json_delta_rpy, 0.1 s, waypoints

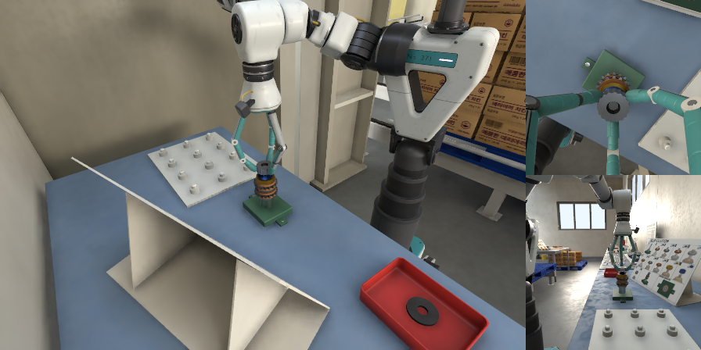R 507 -171 136, 0 0 -100, -12 -99 0, 33, tips 0 -23 199, 19 12 199, -21 12 199. Base. Camera 886 230 490, -56 -60 -57, -71 71 -6

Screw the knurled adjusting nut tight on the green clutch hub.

{"arm": {"position": {"x": -0.4, "y": -0.9, "z": 0.7}, "rotation": {"roll": 0.0, "pitch": 0.1, "yaw": 2.5}, "grip": 0.11, "thumb": {"thumb_x": 0.0, "thumb_y": 0.9, "thumb_z": 0.0}, "index": {"index_x": -0.9, "index_y": 0.0, "index_z": 0.1}, "middle": {"middle_x": 1.0, "middle_y": 0.1, "middle_z": 0.0}}, "base": {"forward": 0.1, "left": 0.1, "turn_left": 0.0}}
